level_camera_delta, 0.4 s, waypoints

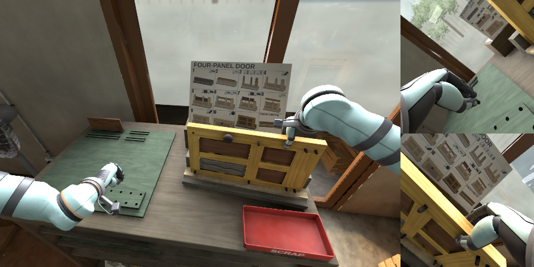R 261 364 407, 0 100 0, 25 0 97, 17, tips 14 22 105, 20 52 105, 6 52 105. L -274 474 359, -4 90 43, -5 43 -90, 0, tips 13 -31 104, 20 -43 105, 6 -45 105. Base. Head 14 36. Camera 1458, -1 63 78, 100 1 0

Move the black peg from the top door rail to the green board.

R499500500500500500485t502518495i498491497m499492497 L428534493458482493499t500497499i500500499m500502499 B500500500
